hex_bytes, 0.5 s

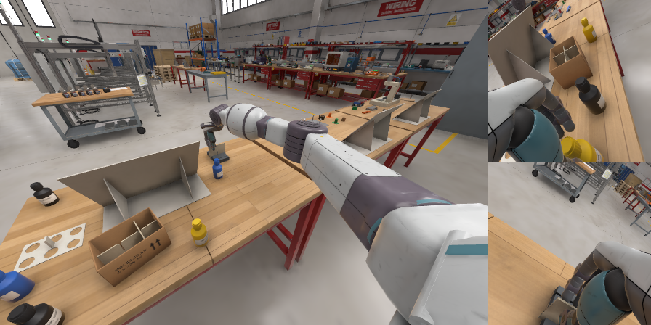R -195 476 865, 0 100 0, -56 0 83, 13, tips 21 42 153, 30 74 154, 6 74 155. L -594 451 43, 0 100 0, -53 0 -85, 42, tips 21 -27 153, 29 -89 154, 6 -90 154. Base. Head -34 34. Camera 1412, 0 57 82, 100 0 0

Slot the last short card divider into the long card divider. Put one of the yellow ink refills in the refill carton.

800800800800800800FBE7FE83B8008007C38017FF7A97FA800800800800800800B837FD7CB800800834800800838806800800800800800
